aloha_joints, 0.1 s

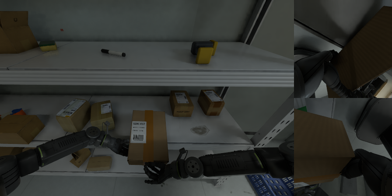R joints 71 48 -119 118 127 0 130, 376 -1 725, 35 93 9, -30 20 -93, 0, tips 11 35 104, 18 41 105, 3 42 105, -10 41 102, -23 89 85. L joints 53 47 -83 83 138 -50 71, 471 80 723, -21 -97 14, -16 18 97, 81, tips 12 19 98, 18 -107 92, 3 -105 97, -10 -104 94, -24 -98 78. Torso joints 589. Base. Head 0 37. Camera 140 0 1274, 80 0 -60, 0 -100 0
[0.926, 0.821, -1.443, 1.451, 2.406, -0.873, 1.239, 1.00, 0.012, 0.019, 0.098, 0.018, -0.107, 0.092, 0.003, -0.105, 0.097, -0.010, -0.104, 0.094, -0.024, -0.098, 0.078, 1.235, 0.841, -2.075, 2.062, 2.217, -0.005, 2.277, 0.00, 0.011, 0.035, 0.104, 0.018, 0.041, 0.105, 0.003, 0.042, 0.105, -0.010, 0.041, 0.102, -0.023, 0.089, 0.085, 0.589, 0.000, 0.000, 0.000, 0.001, 0.640]

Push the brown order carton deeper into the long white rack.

[0.927, 0.827, -1.443, 1.451, 2.407, -0.880, 1.240, 1.00, 0.013, 0.030, 0.090, 0.018, -0.110, 0.091, 0.003, -0.112, 0.089, -0.011, -0.111, 0.086, -0.025, -0.107, 0.068, 1.211, 0.848, -2.025, 2.033, 2.219, -0.046, 2.274, 0.01, 0.017, 0.063, 0.087, 0.016, 0.023, 0.095, 0.004, 0.033, 0.100, -0.010, 0.038, 0.102, -0.023, 0.088, 0.085, 0.589, 0.000, 0.000, 0.000, 0.001, 0.640]
